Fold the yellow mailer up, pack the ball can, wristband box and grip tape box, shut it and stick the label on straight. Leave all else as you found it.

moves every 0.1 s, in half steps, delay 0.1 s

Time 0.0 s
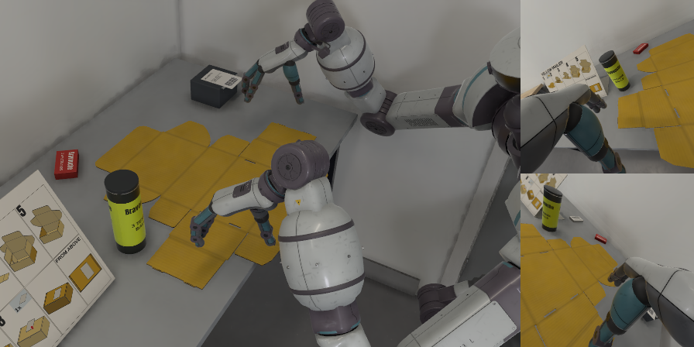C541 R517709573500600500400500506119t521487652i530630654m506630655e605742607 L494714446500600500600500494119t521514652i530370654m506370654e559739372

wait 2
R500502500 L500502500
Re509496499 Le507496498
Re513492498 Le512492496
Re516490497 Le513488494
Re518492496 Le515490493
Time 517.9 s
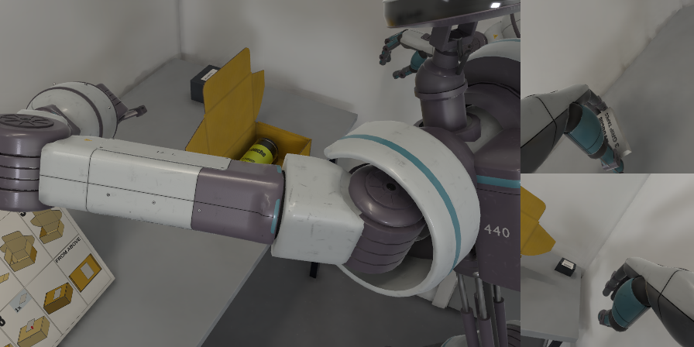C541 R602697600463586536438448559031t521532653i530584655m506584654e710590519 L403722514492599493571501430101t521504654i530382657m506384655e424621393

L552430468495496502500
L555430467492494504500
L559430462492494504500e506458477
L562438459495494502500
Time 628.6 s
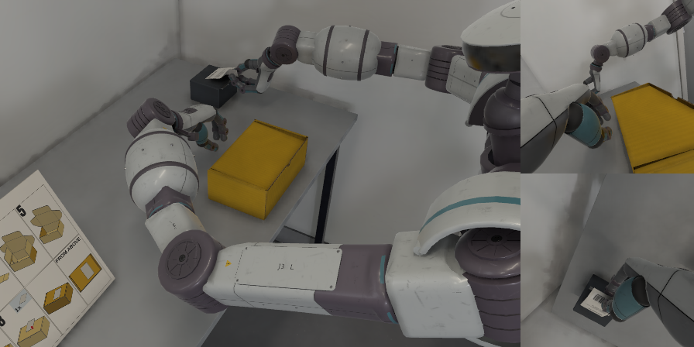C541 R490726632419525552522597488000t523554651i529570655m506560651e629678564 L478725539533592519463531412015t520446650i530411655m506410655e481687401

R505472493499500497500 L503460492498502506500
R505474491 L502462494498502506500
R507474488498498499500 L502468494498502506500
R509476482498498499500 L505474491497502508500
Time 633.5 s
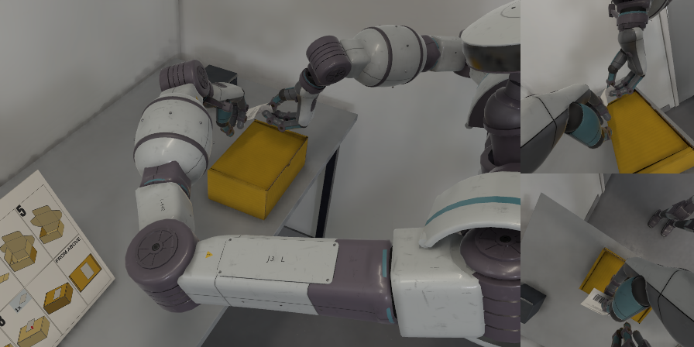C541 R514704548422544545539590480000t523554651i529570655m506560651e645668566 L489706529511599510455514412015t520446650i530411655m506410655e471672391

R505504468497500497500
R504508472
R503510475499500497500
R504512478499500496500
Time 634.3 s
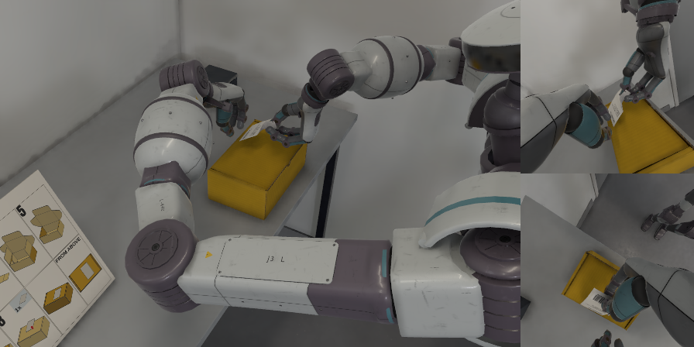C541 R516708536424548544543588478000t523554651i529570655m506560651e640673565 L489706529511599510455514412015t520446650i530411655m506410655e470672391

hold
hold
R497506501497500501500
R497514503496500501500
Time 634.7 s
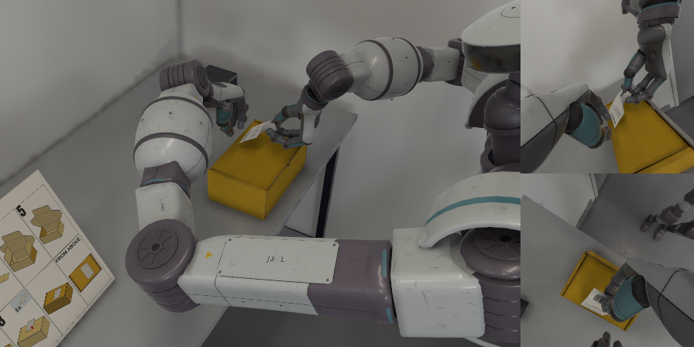C541 R516708536424548544543588478000t523554651i529570655m506560651e640673565 L489706529511599510455514412015t520446650i530411655m506410655e471672391

R497516503496498501500
R497516501497498503500
R498514499497500501500
R500512500
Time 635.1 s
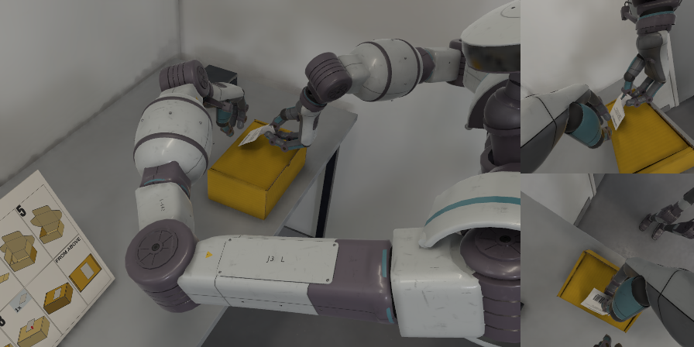C541 R515711536423549542542587476000t523554650i529570655m506560651e641674565 L489706529511599510455514412015t520446650i530411655m506410655e470672391

R500508500
R500508500
R503506499499500497500
R504508499498500495500
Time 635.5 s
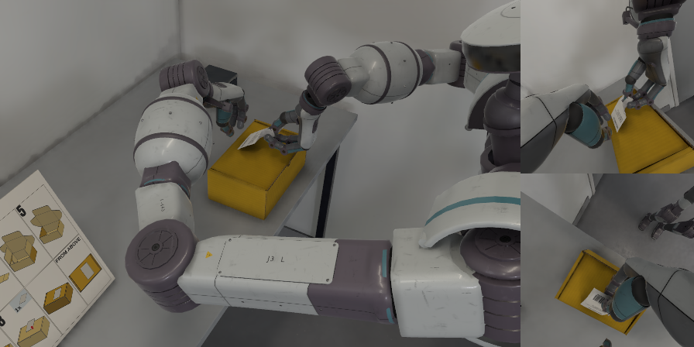C541 R515713536424549542542587475000t523554650i529570655m506560651e641674564 L489706529511599510455514412015t520446650i530411655m506410655e470672391

R504508499496500494500
R505510498496500494500
R505510498496500492500
R503508497496500492500
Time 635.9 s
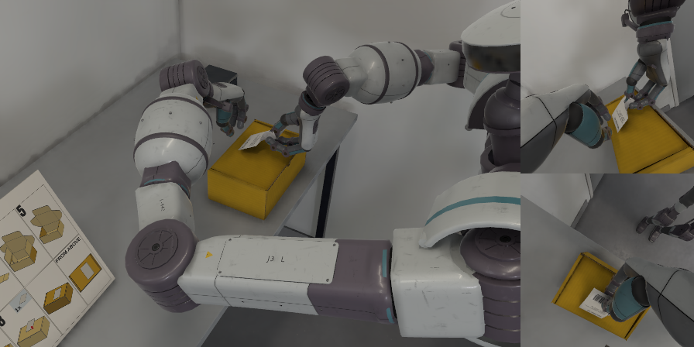C541 R516715536426553541546585473000t523554650i529570655m506560651e641674564 L489706529511599510455514412015t520446650i530411655m506410655e470672391

R501504498
hold
hold
hold
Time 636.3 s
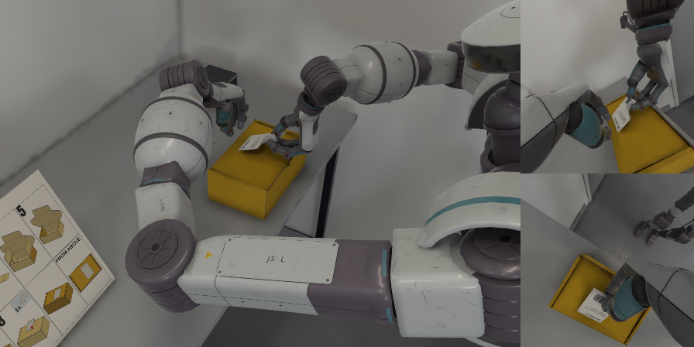C541 R517717535427556540548583471000t523554650i529570655m506560651e640675564 L489706529511599510455514412015t520446650i530411655m506410655e471672391

L517510523496506499500t501522503i500505500m500506500
L532520546493512495500t501524503i500504500m500504500
L537526556491514497500
L530526551492514497500
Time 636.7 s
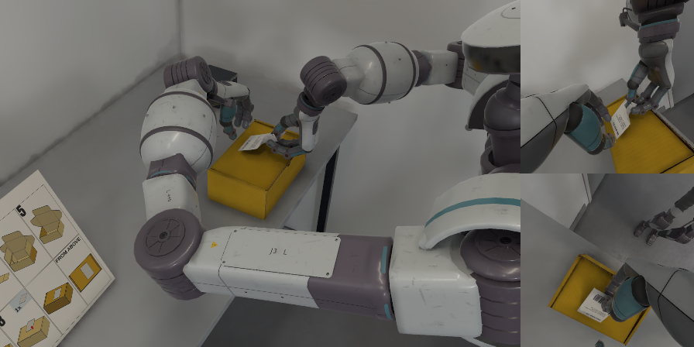C541 R517717535427556540548583471000t523554650i529570655m506560651e640675564 L494708535514599506450513414031t521465653i530414655m506414655e473672398

L525524543492514497500
L520524533493514495500
L515522524494514498500
L511524517494514498500
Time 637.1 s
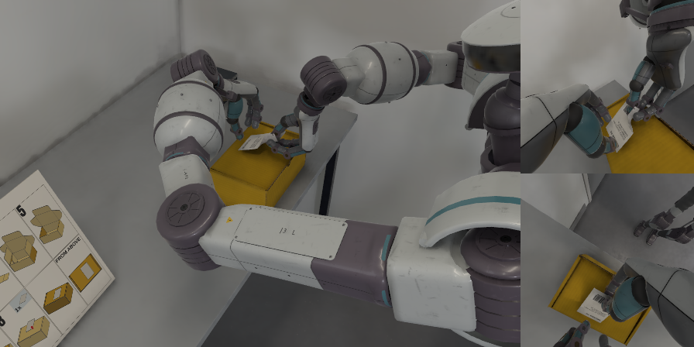C541 R517717535427556540548583471000t523554650i529570655m506560651e640675564 L499714543517599499441509419035t521470654i530414655m506414655e480672412

L506524506
L502524501498502499500
L501522498
L502520501
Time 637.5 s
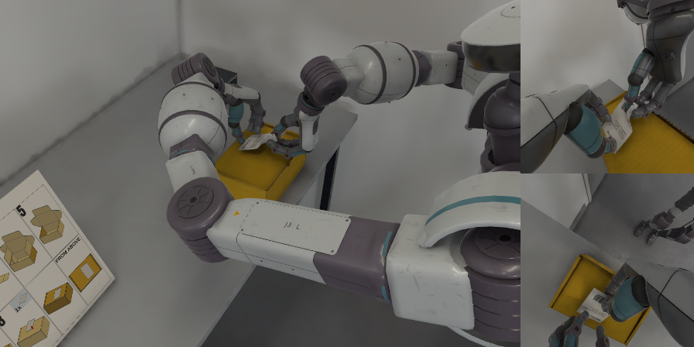C541 R517717535427556540548583471000t523554650i529570655m506560651e640675564 L500719544518598496438508422035t521470654i530414655m506414655e483673418

L500516500
hold
hold
hold
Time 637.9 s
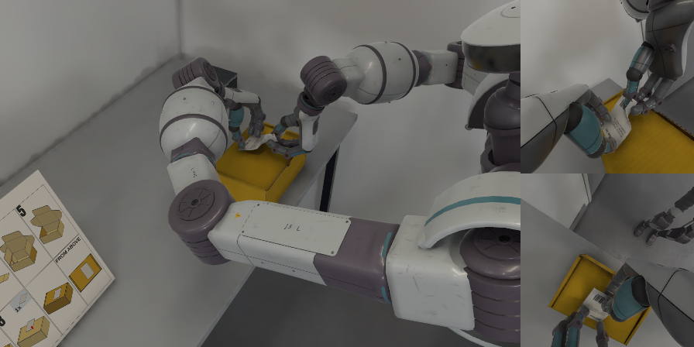C541 R517717535427556540548583471000t523554650i529570655m506560651e640675564 L500721544517598496438508422035t521470654i530414655m506414655e484675418

L500500500
L502502501
L502506501
L502508501
L500508500
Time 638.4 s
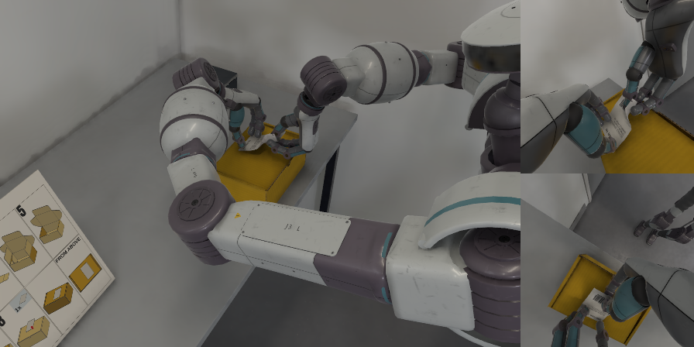C541 R517717535427556540548583471000t523554650i529570655m506560651e640675564 L500722544517598496438508422035t521470654i530414655m506414655e484675418

L500508500
L500506500
L500506500
L500508500
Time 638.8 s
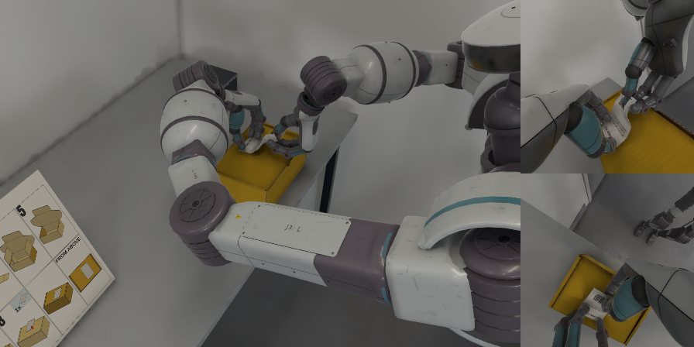C541 R517717535427556540548583471000t523554650i529570655m506560651e640675564 L500723544517598496438508422035t521470653i530414655m506414655e484675418

L500510500
L500512500
L500500500
Lt499501500
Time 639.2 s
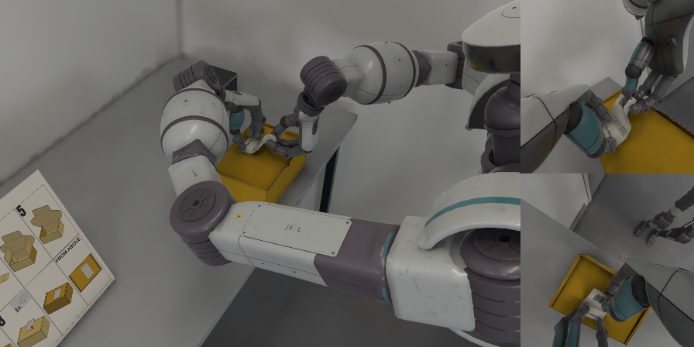C541 R517717535427556540548583471000t523554650i529570655m506561651e640675564 L500724544517598496438507422034t522469653i530414655m506414655e484675418

hold
R500500500
hold
hold
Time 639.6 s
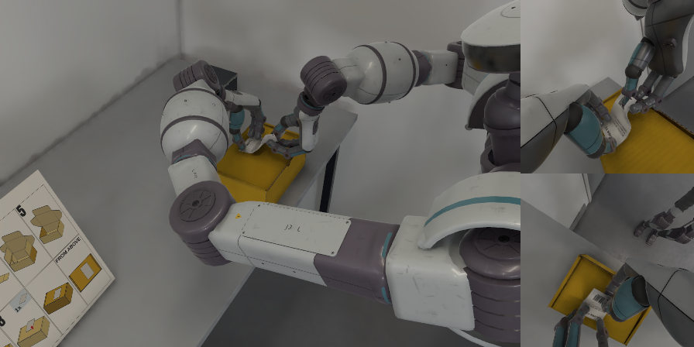C541 R517717535427556540548583471000t523554650i529570655m506561651e640675564 L500723544517598496438508422035t521470653i530414655m506414655e484675418

L500504500
L500506500
hold
L499506502
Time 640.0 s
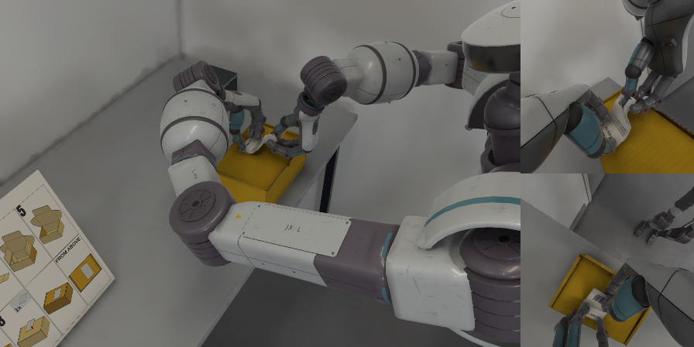C541 R517717535427556540548583471000t523554650i529570655m506561651e640675564 L500723544517598496438508422035t521470653i530414655m506414655e484675418

hold
hold
Lt499501500
hold
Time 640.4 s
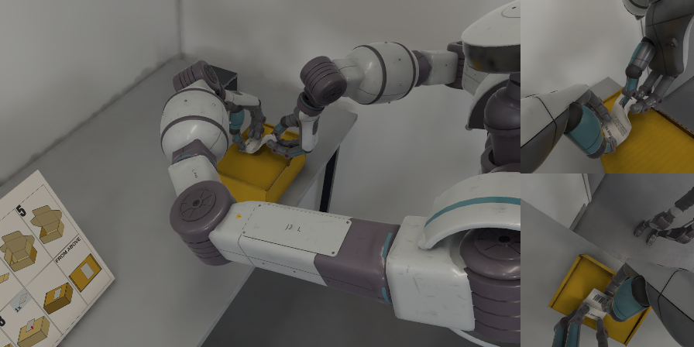C541 R517717535427556540548583471000t523554650i529570655m506561651e640675564 L500724544517598496438507422035t522470653i530414655m506414655e484675418

Rt498488502i502502500m499511505
Rt499483501i503505500m499518508
Rt500484500i504508500m499519508 L500506500t498501500
Rt498482500m500509503
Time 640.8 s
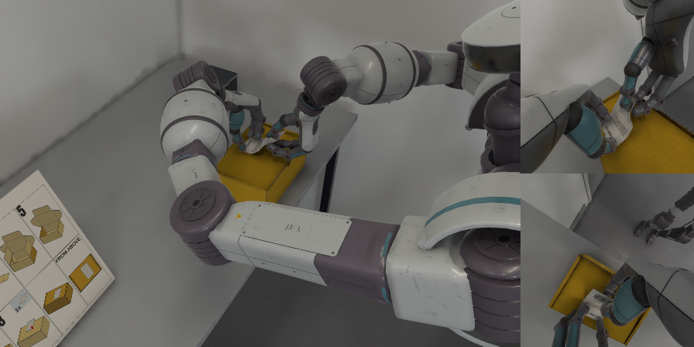C541 R517717535427556540548583471010t522543652i531574655m505574657e640675564 L500724544517598496438507422035t522470653i530414655m506414655e484675418

Rt498491500i501500499m500497498
Rt499497501i498493499m500492497
Ri497492498m500493497
Lt498502501
